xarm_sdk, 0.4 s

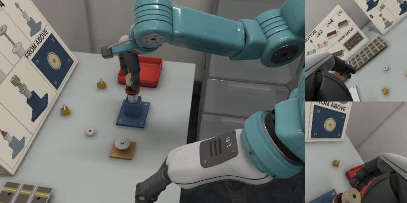R 512 -258 119, 1 1 -100, 35 -94 -1, 39, tips 15 20 124, 23 73 125, 7 73 125. L 387 135 228, 0 0 -100, -100 0 0, 96, tips 15 12 123, 21 -106 124, 4 -106 125. Base. Camera 427 378 614, 4 -75 -66, -100 -7 1
right.set_servo_cartesian([512.2, -258.0, 119.3, -179.6, -0.7, 20.7])
right.set_gripper_position(344)
right.move_thumb(15.2, 19.6, 124.2)
right.move_index(23.5, 73.4, 125.1)
right.move_middle(6.6, 73.5, 124.9)
left.set_servo_cartesian([386.8, 135.3, 228.0, -180.0, 0.1, -90.0])
left.set_gripper_position(850)
left.move_thumb(15.2, 12.0, 123.1)
left.move_index(21.2, -105.7, 124.2)
left.move_middle(4.1, -106.2, 125.3)
base.move(0.0, 0.0, 0.0)

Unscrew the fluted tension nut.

right.set_servo_cartesian([511.0, -257.3, 119.6, -179.9, 0.0, -26.7])
right.set_gripper_position(348)
right.move_thumb(15.1, 19.7, 124.2)
right.move_index(23.5, 73.5, 125.1)
left.set_servo_cartesian([386.8, 135.3, 227.9, -180.0, 0.0, -90.0])
base.move(0.1, 0.1, 0.0)
